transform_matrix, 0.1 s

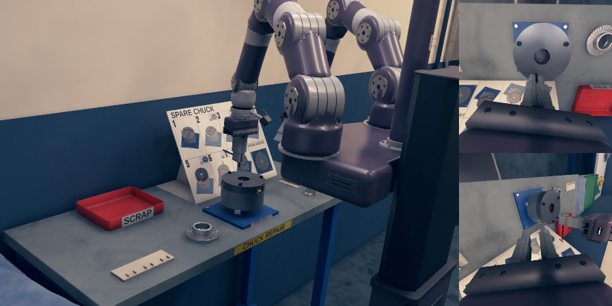R 389 -162 193, -1 71 -71, -2 71 71, 22. L 420 0 164, 0 0 -100, 15 99 0, 4. Base. Camera -486 1050 616, 64 -71 -30, -73 -68 7
right matrix: -1.000 -0.018 -0.014 0.389 -0.023 0.708 0.706 -0.162 -0.003 0.706 -0.708 0.193; gripper: 0.022
left matrix: -0.989 0.147 0.000 0.420 0.147 0.989 0.000 0.000 0.000 0.000 -1.000 0.164; gripper: 0.004
base: 0.000 0.000 0.000

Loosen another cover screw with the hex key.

right matrix: -1.000 -0.018 -0.015 0.389 -0.023 0.708 0.706 -0.162 -0.003 0.706 -0.708 0.193
left matrix: -0.899 0.439 -0.002 0.427 0.439 0.899 0.002 0.003 0.002 0.001 -1.000 0.163; gripper: 0.000
